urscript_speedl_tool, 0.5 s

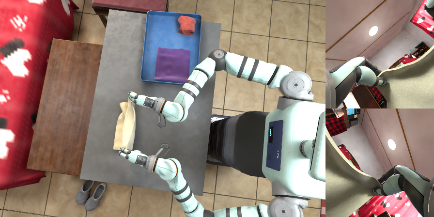R -133 900 159, -66 63 40, -64 -76 12, 0, tips 12 31 106, 17 44 106, 3 44 106. L -162 900 -62, -71 65 26, 64 76 -11, 0, tips 12 -31 106, 16 -45 106, 3 -43 107. Base. Camera 2034, 0 99 12, 100 0 0

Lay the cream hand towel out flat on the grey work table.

speedl(in_tool([-0.004, -0.093, 0.000, 0.05, -0.01, -0.01]), a=5) # right
rq_move(254) # right
set_thumb([0.000, 0.000, 0.000]) # right
set_index([0.000, 0.000, 0.000]) # right
set_middle([0.000, 0.000, 0.000]) # right
speedl(in_tool([0.004, 0.093, -0.001, -0.05, 0.01, -0.02]), a=5) # left
rq_move(254) # left
set_thumb([0.000, 0.000, 0.000]) # left
set_index([0.000, 0.000, 0.000]) # left
set_middle([0.000, 0.000, 0.000]) # left
set_base([0.000, 0.000, 0.000])
